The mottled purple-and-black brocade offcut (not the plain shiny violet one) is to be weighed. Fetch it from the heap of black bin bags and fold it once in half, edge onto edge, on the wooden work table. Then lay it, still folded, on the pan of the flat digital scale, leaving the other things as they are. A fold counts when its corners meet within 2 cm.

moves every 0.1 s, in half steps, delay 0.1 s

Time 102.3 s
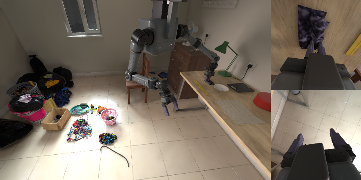C537 R571664397534582454420500440094e492635486 L730701566501600500400501497018e673592593

L500492500
L500482500
L501472502500500500532
L503462501
L503456498500496500500
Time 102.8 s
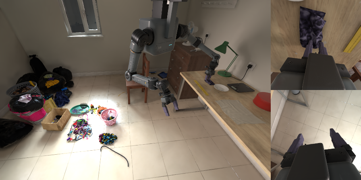C537 R571664397534582454420500440094e492635486 L730696566502600500400502497039e674588596

L504468495501484502500
L506486494501470502500
L506496494498464501500
L509496495498464501500
L509496495500464500500
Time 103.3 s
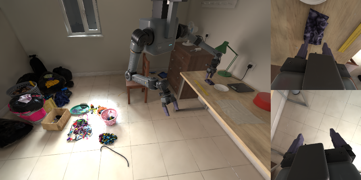C537 R571664396534582454420500440094e492635486 L732690565501600500403501474050e674587596

L511496491500464500500
L510498492500464500500
L509498495500462500500
L509498495500464500500
L510496494500464500500
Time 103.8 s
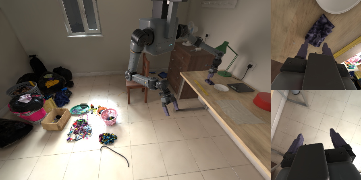C537 R571664397534582454420500440094e492635486 L734689563501600500419501442050e675590593

L510496494500464500500
L510496494500464500500
L508498493500464500500
L510498492500464500500
L510496494500464500500
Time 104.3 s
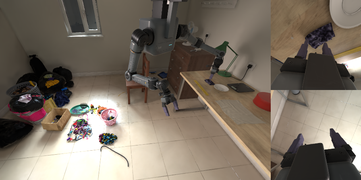C537 R571664397534582454420500440094e492635486 L737688561501600500444501417050e675593589

L510496494500464500500
L509496495500464500500
L510496492500464500500
L510496494500462500500
L510498492500464500500
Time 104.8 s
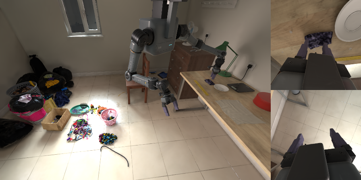C537 R571664397534582454420500440094e492635486 L740687560500600500476501403050e676595585

L508498493500464500500
L510496494498464501500
L509496495500470500500
L507498496500478500500
L503500498500488500500
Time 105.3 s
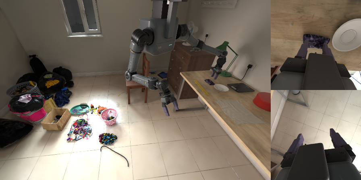C537 R571664397534582454420500440094e492635486 L742686558500600500508500400050e677596582

hold
L500500500
hold
L500500500500502500486
L499500498500510500500
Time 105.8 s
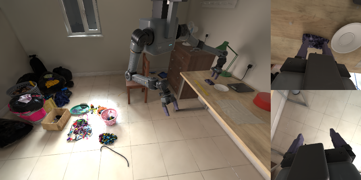C537 R571664397534582454420500440094e492635486 L743686558500600500511500401050e677596582

L497502495500518500500
L494504494500526500500
L493504492500532500500
L493504492500534500500
L493504492500534500500
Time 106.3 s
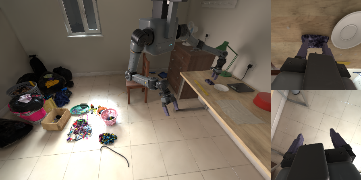C537 R571664397534582454420500440094e492635486 L741687556500600500485500401050e677595582

L493504492500536500500
L492504490500536500500
L493504492500534500500
L493504492500534500500
L493504492500534500500
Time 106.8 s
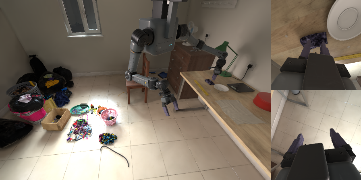C537 R571664397534582454420500440094e492635486 L739688554500600500453500412036e677595583

L493504492500534500500
L493504492500534500500
L493504492500536500500
L492504490498536501500
L493504492500534500500
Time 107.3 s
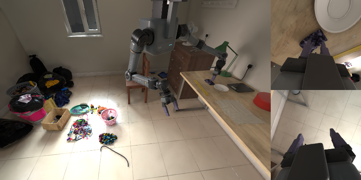C537 R571664397534582454420500440094e492635486 L737690551500600500426500433036e677594584

L493504492500534500500
L493504492500534500500
L495504491500534500500
L495504491500534500500
L493504492500534500500
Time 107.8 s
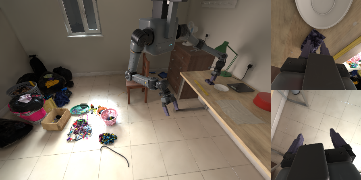C537 R571664397534582454420500440094e492635486 L736691549500600500408500460036e678593584

L494504494500534500500
L494510494500532500500
L496514493500526500500
L495526496500514500500
L496536497
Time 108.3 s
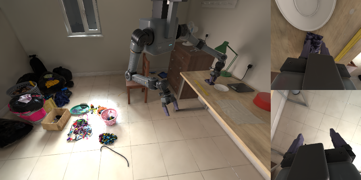C537 R571664397534582454420500440094e492635486 L734694548500600500401500485036e678594582

L497534499
L499524498500500500500
L503516501
L503514501
hold
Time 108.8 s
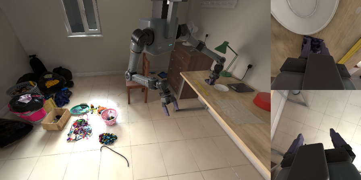C537 R571664397534582454420500440094e492635486 L734701548500600500401500485036e677597578

hold
L500500500
hold
L500500500500500500490
L500500500500500500490
L500500500500500500490
hold
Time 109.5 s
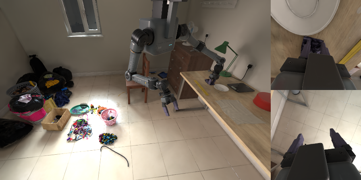C537 R571664397534582454420500440094e492635486 L734701547500600500401500485036e677598578

hold
L500500500500500500490
L500500500500500500490
L500500500500500500490
hold
L500500500500500500490
L500500500500500500492
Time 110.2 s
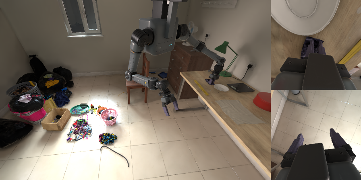C537 R571664397534582454420500440094e492635486 L734702547500600500401500485016e677598578

L500500500500500500492
L500500500500500500492
hold
hold
hold
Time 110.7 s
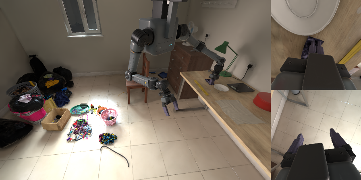C537 R571664397534582454420500440094e492635486 L734701547500600500401500485008e677598578

hold
L500500500500500500495
hold
hold
hold
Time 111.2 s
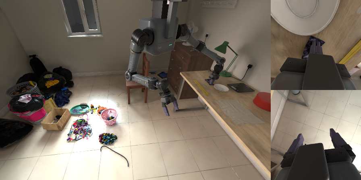C537 R571664397534582454420500440094e492635486 L734701547500600500401500485002e677598578

hold
L500500500500500500518
hold
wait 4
L500496500
L500492500
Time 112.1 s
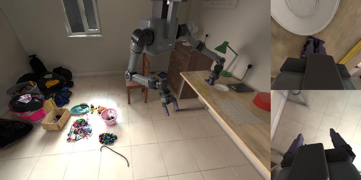C537 R571664397534582454420500440094e492635486 L734701547500600500401500485020e677597579

L500484500
L500476500
L500466500
L501454502
L502458503500494500530
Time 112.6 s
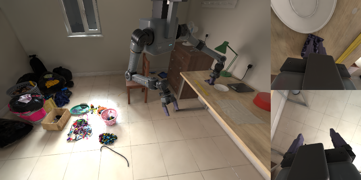C537 R571664397534582454420500440094e492635486 L734694547500600500401500485020e678593583

L504474507500480500500
L504488507498470501500
L504494507498466501500
L507496508500464500500
L507496508500464500500
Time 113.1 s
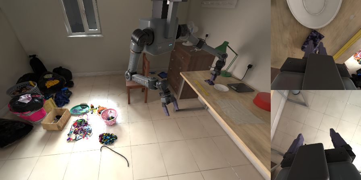C537 R571664397534582454420500440094e492635486 L735689549500600499407500462037e678592585

L507496508500464500500
L505496509501466502500
L507496508500466500500
L507498508500464500500
L506498510500464500500
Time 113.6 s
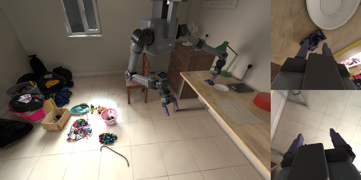C537 R571664397534582454420500440094e492635486 L737688552500600500425500434050e677593584

L507496508500464500500
L508496510500464500500
L508496510500464500500
L506498510500466500500
L505496509500466500500
